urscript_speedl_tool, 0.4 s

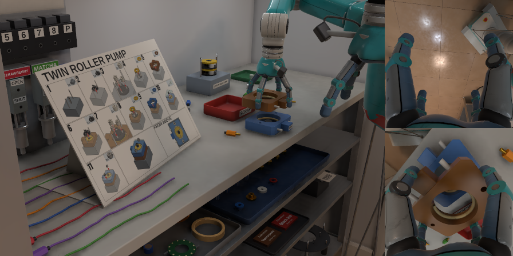R 228 398 1221, 0 100 1, -81 0 58, 114, tips 0 -64 125, 65 0 124, 0 64 125, -66 0 124. L 274 218 630, 0 100 0, -19 0 98, 126, tips 0 73 123, 73 0 123, 0 -73 123, -73 0 123. Base. Camera 484, 0 37 93, 100 -1 0

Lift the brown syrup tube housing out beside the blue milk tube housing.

speedl(in_tool([0.022, -0.039, 0.079, 0.00, 0.00, 0.00]), a=5) # right
rq_move(54) # right
set_thumb([0.000, 0.000, 0.000]) # right
set_index([0.000, 0.000, 0.000]) # right
set_middle([0.000, 0.000, 0.000]) # right
set_ring([0.000, 0.000, 0.000]) # right
speedl(in_tool([0.000, 0.000, 0.000, 0.00, 0.00, 0.00]), a=5) # left
rq_move(0) # left
set_thumb([0.000, 0.000, 0.000]) # left
set_index([0.000, 0.000, 0.000]) # left
set_middle([0.000, 0.000, 0.000]) # left
set_ring([0.000, 0.000, 0.000]) # left
set_base([0.000, 0.000, 0.000])
